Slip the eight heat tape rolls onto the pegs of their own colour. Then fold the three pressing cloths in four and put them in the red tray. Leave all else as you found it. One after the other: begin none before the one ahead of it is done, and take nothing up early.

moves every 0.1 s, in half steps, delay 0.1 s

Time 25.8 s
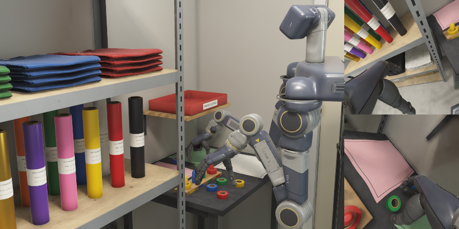C513 R527666746500600500403500525071t515504624i524590626m506590625r490540566l478539560e599638685 L533633589500600500597500475096t515512623i521394624m504394625r487393622l472396602e591646555

R504514502
R504520502
R504524500
R502526498
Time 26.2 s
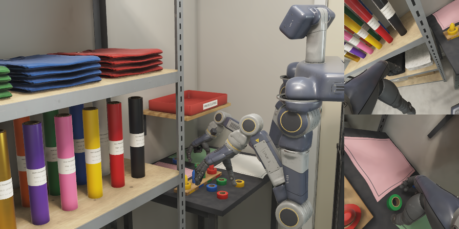C513 R528669746500600500403500525071t515504624i524590626m506590625r490540566l478539560e600639685 L533633589500600500597500475096t515512623i521394624m504394625r487393622l472396602e591646555

R502526498
R502520500
R504514500
hold
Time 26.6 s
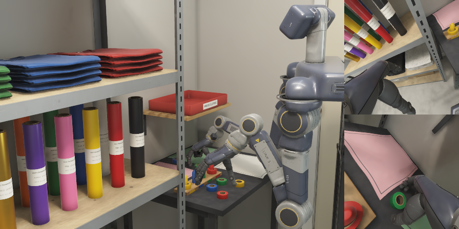C513 R528675746500600500403500525071t515504624i524590626m506590625r490540566l478539560e600639684 L533633589500600500597500475096t515512623i521394624m504394625r487393622l472396602e591646555

R502500498
R502498498
hold
Rt500505500i500497500m500496500
Rt500512500i500489500m500488500
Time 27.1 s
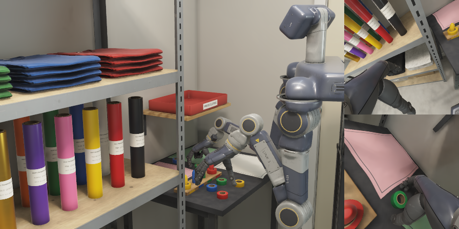C513 R528675746500600500403500526070t515505624i524590626m506589625r490540566l478539560e600640683 L533633589500600500597500475096t515512623i521394624m504394625r487393622l472396602e591646555

Rt500512500m500488500
Rt500511500i500489500m500488500
Rt500510500i500488500m500489500
Rt500508500i500494500m500495500
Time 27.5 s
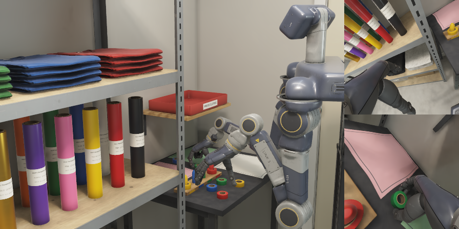C513 R528675746500600500403500526041t515518625i524575626m506574625r490540566l478539560e600640683 L533633589500600500597500475096t515512623i521394624m504394625r487393622l472396602e591646555

Rt500499500i500499500m501500500
Rt501506499i499497499m500498499r500500499l501500499
Rt501513497i499493498m500494498r500500497l501500497
Rt501517497i499491498m499492498
Rt501516497r500500497l501500497
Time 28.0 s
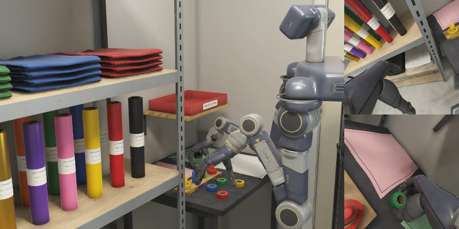C513 R528675746500600500403500526039t515519624i524574625m506573625r490540564l479539558e600640683 L533633589500600500597500475096t515512623i521394624m504394625r487393622l472396602e591646555

Rt501517497i499490499m500491498r500500497
Ri499490498l500500498
Rr500500497l500500498
hold
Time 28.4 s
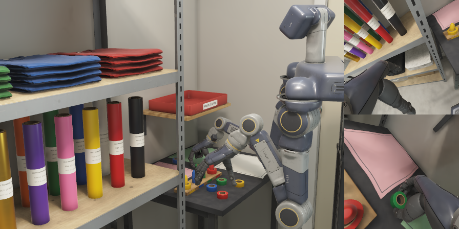C513 R528675746500600500403500526039t515519624i524573625m506572625r490540560l479540555e600640683 L533633589500600500597500475096t515512623i521394624m504394625r487393622l472396602e591646555

R502494498t501518496r500501497l500501498
R502478498
R504456498
R505434490t502518496r499501499l500501498
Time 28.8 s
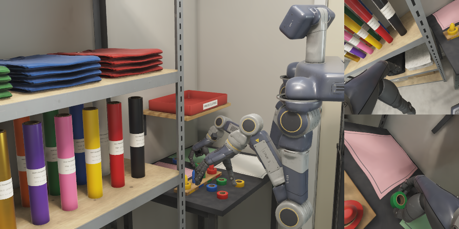C513 R528671746500600500403500525039t515519624i524573625m506572625r490541557l479540553e600639684 L533633589500600500597500475096t515512623i521394624m504394625r487393622l472396602e591646555

R509420477
R511422457
R512434439r500501499
R509456421
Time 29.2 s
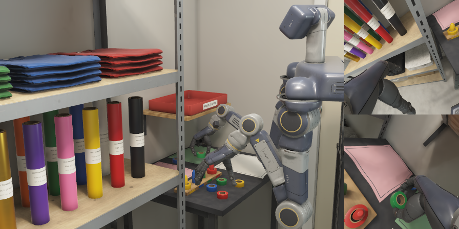C513 R530655738500600500403500526039t515519624i524573625m506572625r490542557l478541551e600640683 L533633589500600500597500475096t515512623i521394624m504394625r487393622l472396602e591646555

R505476412
R500490408
R496496408
R499504416
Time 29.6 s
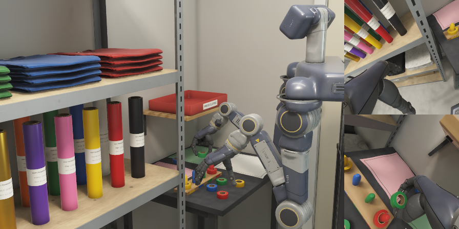C513 R530652719500600500403500526039t515519624i524573625m506572625r490542556l478541551e604643673 L533633588500600500597500475096t515512623i521394624m504394625r487393622l472396602e591646555

R502508428
R503512444
R502514462
R501510482
